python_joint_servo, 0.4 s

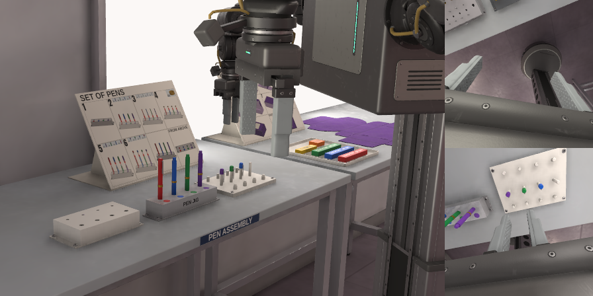R joints 77 116 -102 120 -67 -6 -31, 147 -616 1068, 0 0 -100, -84 -55 0, 26. L joints -31 134 26 119 -60 25 148, 434 414 1271, 0 0 -100, 0 -100 0, 110. Torso joints 937. Base. Camera 730 1197 1465, -29 -93 -25, -96 29 3
right.servo_j([1.343, 2.026, -1.774, 2.101, -1.166, -0.113, -0.541])
right.gripper.move(0.026)
left.servo_j([-0.535, 2.338, 0.449, 2.078, -1.040, 0.443, 2.578])
left.gripper.move(0.110)
torso.move(0.937)
base.move(0.000, 0.000, 0.000)

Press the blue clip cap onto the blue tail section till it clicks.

right.servo_j([1.408, 2.045, -2.085, 1.894, -0.920, -0.126, -0.795])
left.servo_j([-0.532, 2.343, 0.450, 2.072, -1.043, 0.454, 2.575])
torso.move(0.933)
